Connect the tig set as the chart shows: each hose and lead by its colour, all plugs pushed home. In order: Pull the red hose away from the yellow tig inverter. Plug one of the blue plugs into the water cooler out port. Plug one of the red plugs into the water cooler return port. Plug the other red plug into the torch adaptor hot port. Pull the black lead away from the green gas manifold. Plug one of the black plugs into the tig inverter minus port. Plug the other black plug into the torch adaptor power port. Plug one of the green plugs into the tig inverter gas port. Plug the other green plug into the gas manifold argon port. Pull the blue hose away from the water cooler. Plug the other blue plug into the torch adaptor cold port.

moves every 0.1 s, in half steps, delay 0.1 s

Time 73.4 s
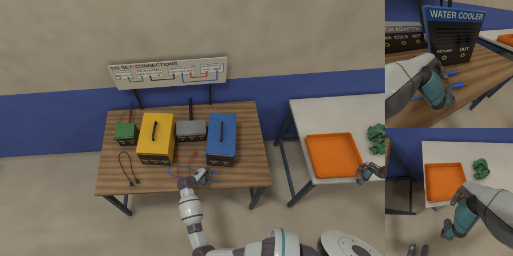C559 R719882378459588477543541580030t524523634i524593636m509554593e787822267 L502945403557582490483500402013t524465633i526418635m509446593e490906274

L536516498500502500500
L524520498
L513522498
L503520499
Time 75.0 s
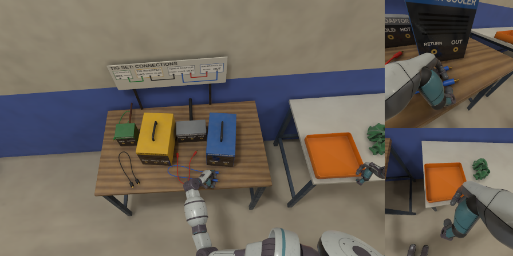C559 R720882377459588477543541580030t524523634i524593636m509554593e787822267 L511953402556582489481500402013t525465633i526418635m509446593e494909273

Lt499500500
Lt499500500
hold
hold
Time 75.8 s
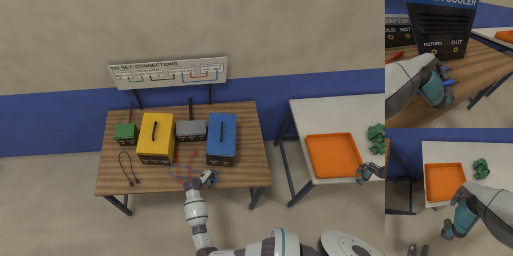C559 R719882378459588477543541580030t524523634i524593636m509554593e787822267 L511953402556582489481500402009t525463633i526421635m508446593e494909273

Li500505500
Lt499499500i500505500
Lt499502500i500501500
Lt500498499i501504498m500500499
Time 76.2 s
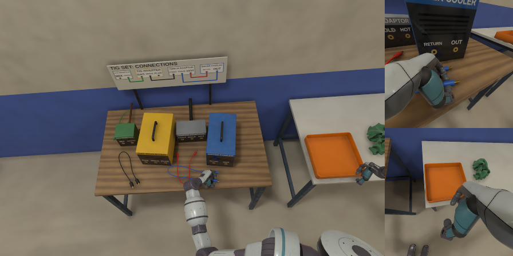C559 R720882378459588477543541580030t524523634i524593636m509554593e787822267 L511953402556582489481500402004t525461633i527426636m508446593e494909273

Lt500494498i501506497m501501496
L500502500t500492497i501508496
Li501507497m500500496
Lm500500496
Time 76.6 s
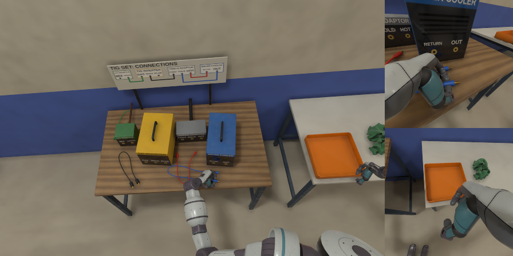C559 R719882378459588477543541580030t524523634i524593636m509554593e787822267 L511953402556582489481500402003t524460633i527428635m509446590e494909273

Lt501493498m500500496
L500502500m500500496
Lm500500496
hold
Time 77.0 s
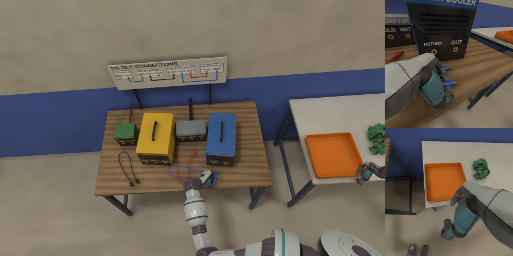C559 R719882378459588477543541580030t524523634i524593636m509554593e787822267 L511953402556582489481500402002t524460633i527428635m509446585e494909273

Lm500500496
hold
hold
L503480499t501491497i502508496m500498499
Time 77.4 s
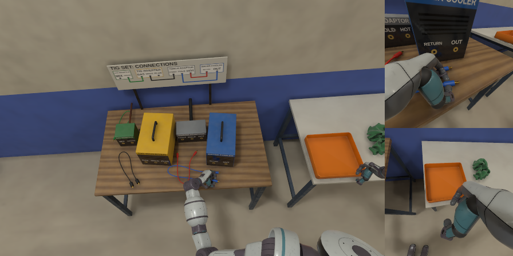C559 R719882378459588477543541580030t524523634i524593636m509554593e787822267 L511953402556582489481500402002t524460633i527428635m509446580e494909273

L506458501t502485493i503514492m500498501
L509438501t502483492i503516491m500499500
L514434499t502487494i502512494m500499499
L519434500500498500500
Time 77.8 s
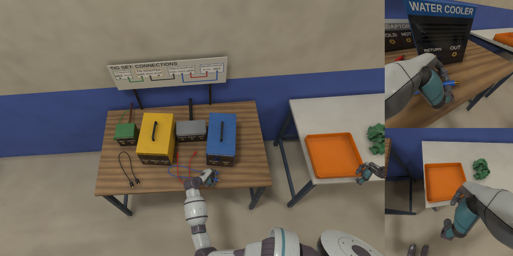C559 R719882378459588477543541580030t524523634i524593636m509554593e787822267 L512947402556582489481500402002t524459633i528429635m509444580e492908272

L523438500498496499500t502485493i502514493m500500499
L529438499497496498500t502483492i502515492
L534438497497494498500t503481491i503517490
L539440498497492498500t504480490i504518490
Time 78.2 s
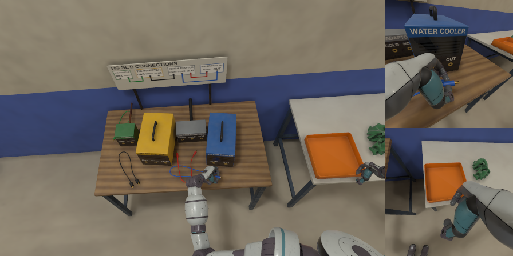C559 R719882378459588477543541580030t524523634i524593636m509554593e787822267 L517932402556582490484499401002t523459633i527429635m509444578e489905271

L545440499496492500500
L550436498496490500500
L555432498497488498500
L559428499495488497500e503502514
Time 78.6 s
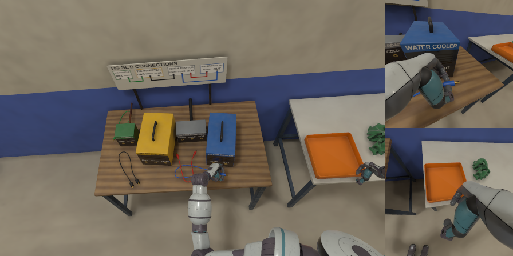C559 R719882378459588477543541580030t524523634i524593636m509554593e787822267 L526919402557581491490496401002t523459633i527429635m509444578e488904272

L564420499495486497500
L566414500495486497500
L566414500495486497500
L563408501495486497500
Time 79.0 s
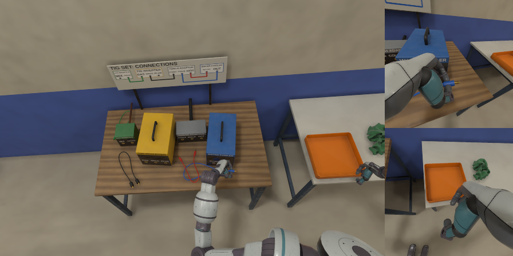C559 R719882378459588477543541580030t524523634i524593636m509554593e787822267 L539902402560580494501492400002t523459633i527429635m509444578e488904276

L563408501494484494500
L560406501494484494500
L557404502496486495500e496482572
L556400504499486495500
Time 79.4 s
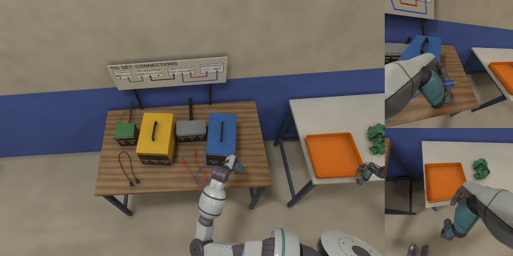C559 R719882378459588477543541580030t524523634i524593636m509554593e787822267 L552883402562578498512488401002t523459633i527429635m509444578e486901287

L552400506499486495500
L547398507500486493500
L543398507501488494500
L539398509501488494500
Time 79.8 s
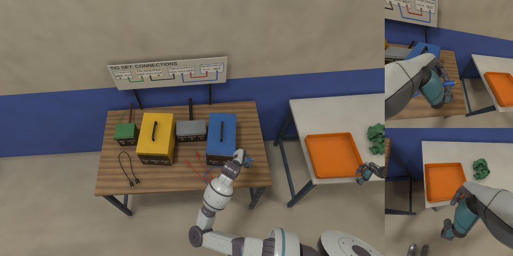C559 R720881378459588477543541580030t524523634i524593636m509554593e787822267 L564861404565576504522487403002t523459633i527429635m509444578e485894304

L535396512502490492500
L529396513504490493500e505448585
L525398513506492494500e507446581
L519396514507492492500e507442577
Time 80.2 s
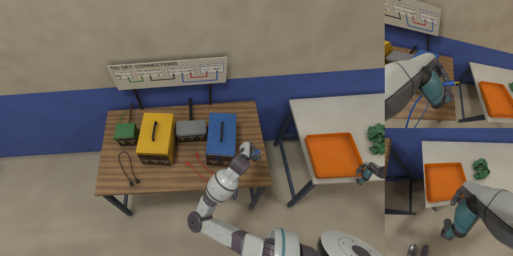C559 R719882378459588477543541580030t524523634i524593636m509554593e787822267 L571840406568573511530487405002t524459633i527429635m509444578e485883322

L517398515507494492500e509440571
L511396516509494494500e509438566
L509396517509494494500e511438563
L507398519509494494500e508436556
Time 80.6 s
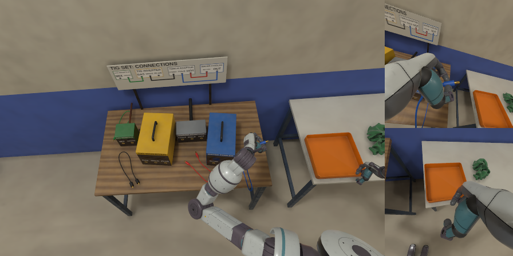C559 R719881378459588477543541580030t524523634i524593636m509554593e787822267 L575817410570569519534491406002t524459633i527429635m509444578e486870338

L507398519511496493500e487416537
L505400519511496493500e486418531
L503404518510494495500
L505410522510494495500
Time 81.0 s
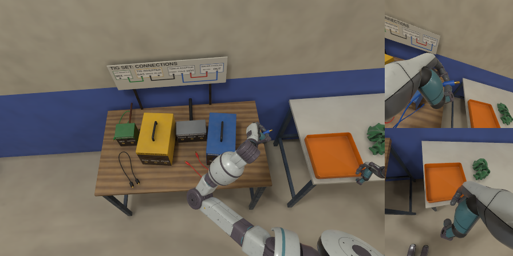C559 R720882378459588477543541580030t524523634i524593636m509554593e787822267 L577796414572564526537495407002t524459633i527429635m509444578e485854348

L505416526511494493500
L505426531509494494500
L504434533509492494500
L503442537510490495500
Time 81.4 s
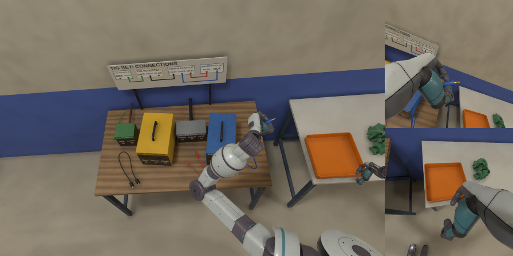C559 R720882378459588477543541580030t524523634i524593636m509554593e787822267 L578778420573560533541500409002t524459633i527429635m509444578e490843357

L503452542509488496500
L502460548509488496500
L501464552508486495500
L501470557507484497500
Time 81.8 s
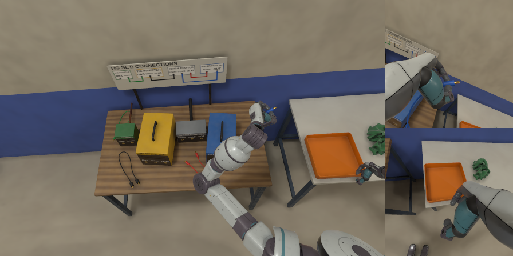C559 R719882378459588477543541580030t524523634i524593636m509554593e787822267 L578768428572556541547503412002t524459633i527429635m509444578e496837363

L499470560507482497500
L498474564507482497500
L499478567505482499500
L498484569505482499500
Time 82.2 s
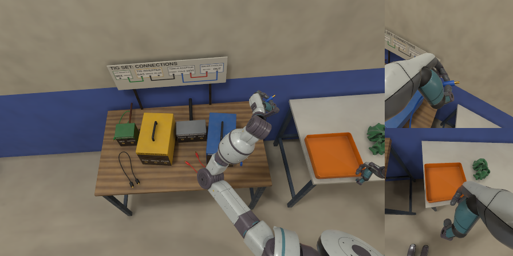C559 R719882378459588477543541580030t524523634i524593636m509554593e787822267 L578760442568552552558506418002t524459633i527429635m509444578e502833368

L498488569505480499500
L496496568504480500500
L498498564503482499500e524486515
L498500562503482499500
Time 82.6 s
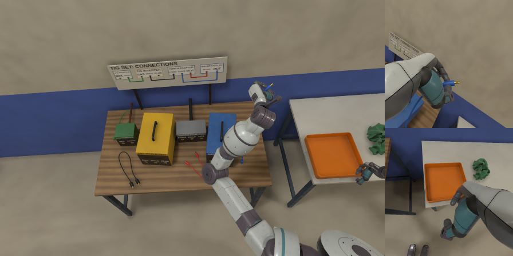C559 R719882378459588477543541580030t524523634i524593636m509554593e787822267 L577758457561550562568508427002t524459633i527429635m509444578e508830373

L497500559503482499500t504480489i503517491
L497502555502484501500
L498500550502486501500
L496500545500486500500
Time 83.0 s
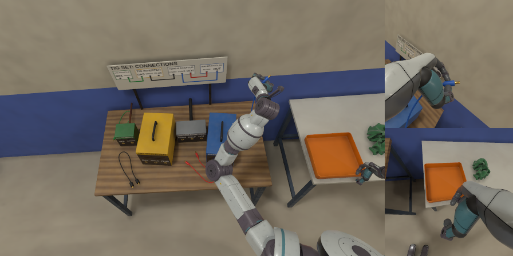C559 R719882378459588477543541580030t524523634i524593636m509554593e787822267 L576757470553550569576509435002t524459633i530429635m509444578e514828376

L497500540501488498500
L497500531503490499500
L498502527502492501500
L499500521500494500500
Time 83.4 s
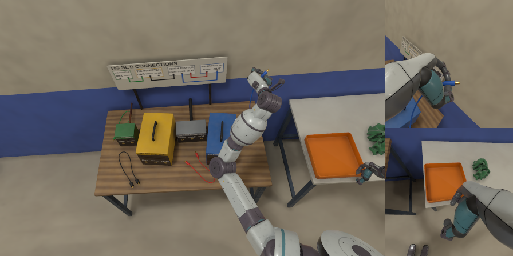C559 R720882378459588477543541580030t524523634i524593636m509554593e787822267 L575757478548549573580508441001t524459633i531430635m509444578e518826378

L500500516500496500500e505490503
L498500511500496500500t505480489
L497498505
L499498502500498500500
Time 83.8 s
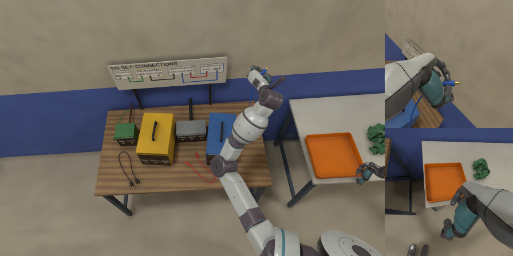C559 R720882378459588477543541580030t524523634i524593636m509554593e787822267 L575758483545549574583509444001t524459633i531430635m509444578e520824379

hold
hold
hold
hold
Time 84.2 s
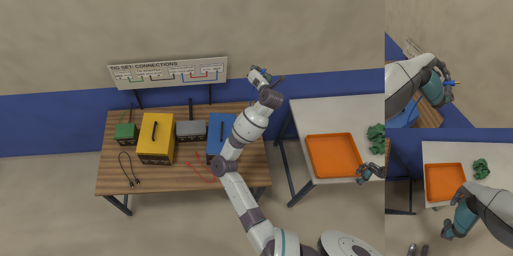C559 R719882378459588477543541580030t524523634i524593636m509554593e787822267 L575757483544549575583509445002t524459633i531430635m509444578e520824379

Lt506479488
hold
hold
hold
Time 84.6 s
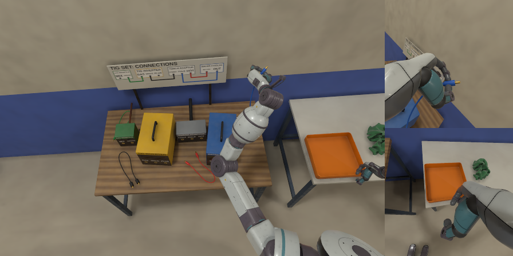C559 R719882378459588477543541580030t524523634i524593636m509554593e787822267 L575757483544549575583509445002t525459633i531430635m509444578e520824379

hold
hold
L500500500
hold
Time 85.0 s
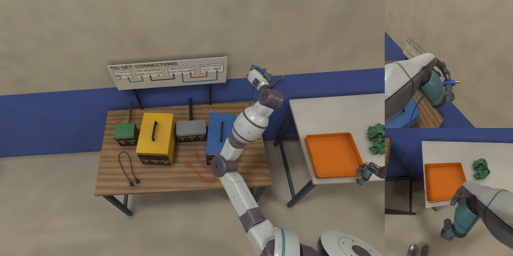C559 R719882378459588477543541580030t524523634i524593636m509554593e787822267 L575757483544549575583509445002t526459633i531429635m509444578e520824379

hold
hold
hold
hold
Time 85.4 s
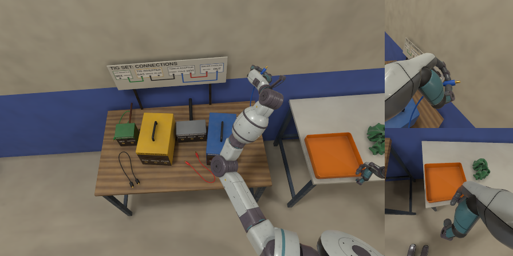C559 R719882378459588477543541580030t524523634i524593636m509554593e787822267 L575757483544549575583509445002t526459633i531429635m509444578e520824379

hold
hold
hold
hold
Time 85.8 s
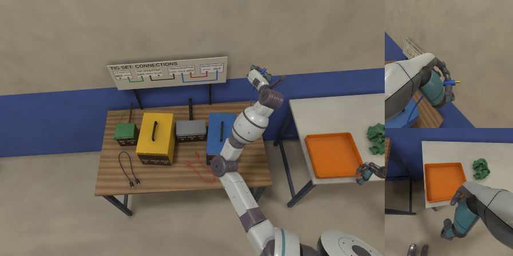C559 R719882378459588477543541580030t524523634i524593636m509554593e787822267 L575757483544549575583509445002t526459633i531429635m509444578e520824379

hold
hold
hold
hold
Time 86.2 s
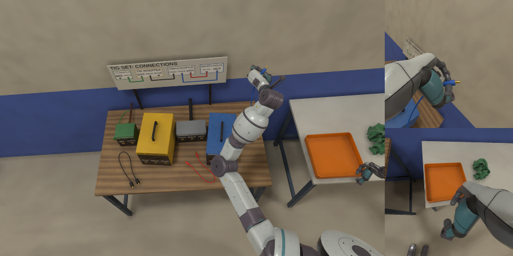C559 R719882378459588477543541580030t524523634i524593636m509554593e787822267 L575757483544549575583509445002t526459633i531429635m509444578e520824379

hold
Lt506479489i500517490
hold
hold
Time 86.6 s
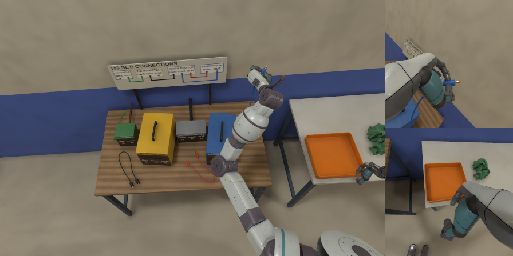C559 R719882378459588477543541580030t524523634i524593636m509554593e787822267 L575757483544549575583509445002t526459633i529429635m509444578e520824379

Li503515492
hold
hold
hold
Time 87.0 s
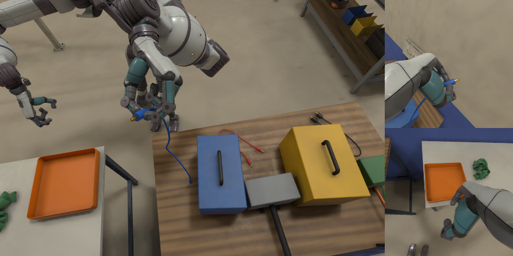C562 R314716393538588528467541415030t524523634i524593636m509554593e233656495 L470592306465549420411509544002t529458633i527429635m509444578e512659416

Lt501480489i503517490
hold
Lt501481490i502518489
Li498519487
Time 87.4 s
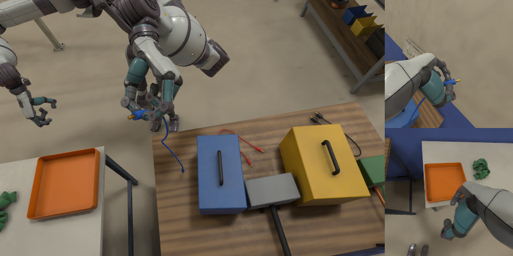C562 R314716393538588528467541415030t524523634i524593636m509554593e233656495 L470592306465549420411509544001t529458633i534429636m509444578e512659416

Li499519488
Li504517490
hold
hold
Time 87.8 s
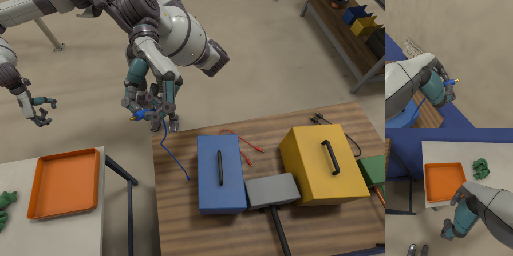C562 R314716393538588528467541415030t524523634i524593636m509554593e233656495 L470592306465549420411509544001t528458633i527428635m509444578e512659416

hold
hold
hold
hold
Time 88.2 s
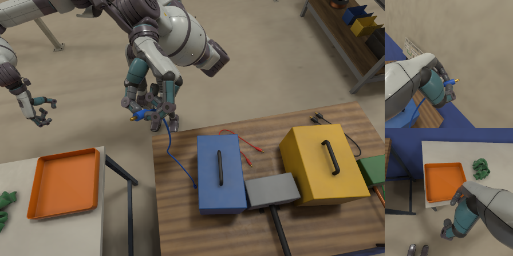C562 R314716393538588528467541415030t524523634i524593636m509554593e233656495 L470592306465549420411509544001t528458633i527428636m509444578e512659416

hold
hold
hold
hold
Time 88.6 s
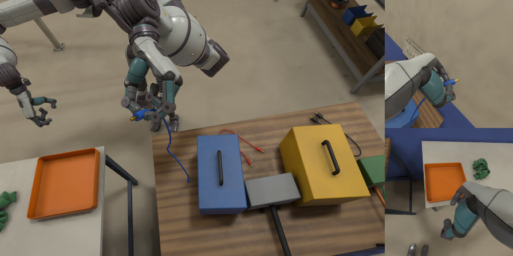C562 R314716393538588528467541415030t524523634i524593636m509554593e233656495 L470592306465549420411509544001t528458633i527428636m509444578e512659416

hold
Lt501481490i504518490
hold
hold
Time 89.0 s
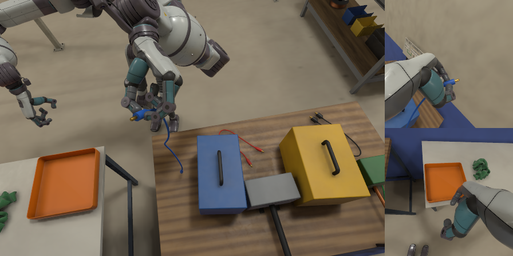C562 R314716393538588528467541415030t524523634i524593636m509554593e233656495 L470592306465549420411509544001t528458633i527428636m509444578e512659416

hold
hold
hold
hold
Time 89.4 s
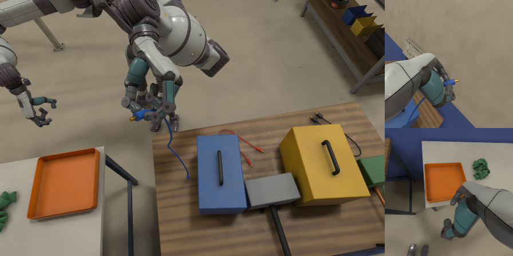C562 R314716393538588528467541415030t524523634i524593636m509554593e233656495 L470592306465549420411509544001t527458633i527428636m509444578e512659416

hold
hold
hold
hold
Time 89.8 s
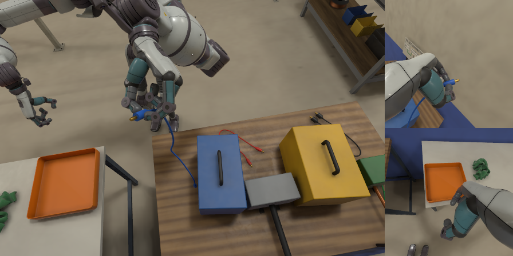C562 R314716393538588528467541415030t524523634i524593636m509554593e233656495 L470592306465549420411509544001t527458633i527428636m509444578e512659416

hold
Lt501481490i504518489
hold
hold
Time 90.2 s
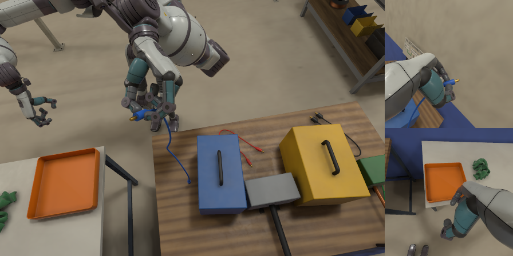C562 R314716393538588528467541415030t524523634i524593636m509554593e233656495 L470592306465549420411509544001t527458633i527428636m509444578e512659416

hold
hold
hold
hold
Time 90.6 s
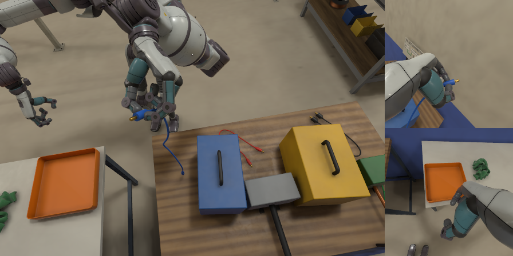C562 R314716393538588528467541415030t524523634i524593636m509554593e233656495 L470592306465549420411509544001t527458633i527428636m509444578e512659416

hold
Lt501482490
hold
hold
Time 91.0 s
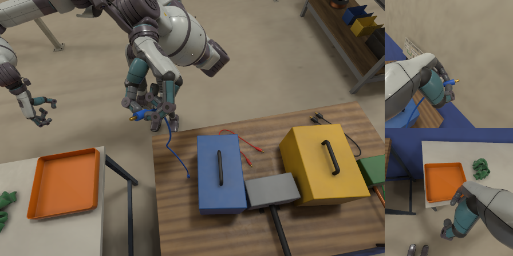C562 R314716393538588528467541415030t524523634i524593636m509554593e233656495 L470592306465549420411509544001t527458633i527428636m509444578e512659416

hold
hold
hold
hold
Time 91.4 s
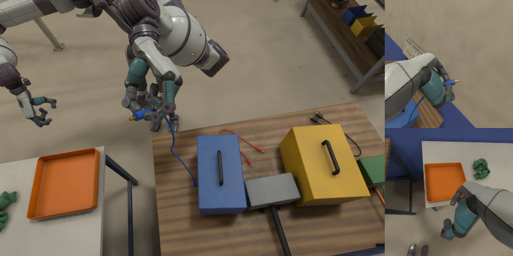C562 R314716393538588528467541415030t524523634i524593636m509554593e233656495 L470592306465549420411509544001t526458633i527428636m509444578e512659416

hold
hold
L499524502503498500500
L499550502504496498500
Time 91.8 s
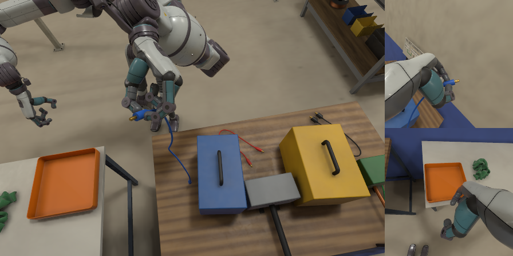C562 R314716393538588528467541415030t524523634i524593636m509554593e233656495 L470592306465549420411509544001t526458633i527428636m509444578e512659416

L500578500506494499500t500482490i504519488
L500590500507492501500e516544515
L498600499509492502500e516546518
L497606500510492500500e514548518
